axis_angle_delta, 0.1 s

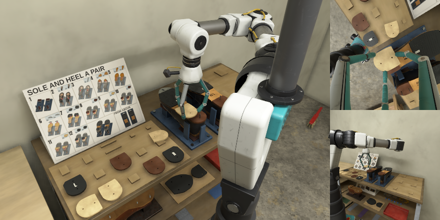R 300 -219 174, 2 -1 -100, 15 -99 1, 69, tips 0 -39 199, 36 21 199, -36 21 199. Base. Camera -67 510 823, 42 -66 -62, -84 -54 0

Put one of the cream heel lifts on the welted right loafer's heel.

position: -2.0 -3.4 -0.4; rotation: -0.65 0.76 0.00 0.5; gripper: 5.4; thumb: 0.0 1.6 -0.3; index: -2.4 -1.4 -0.5; middle: 2.4 -1.3 -0.6
base: 0.0 0.0 0.0
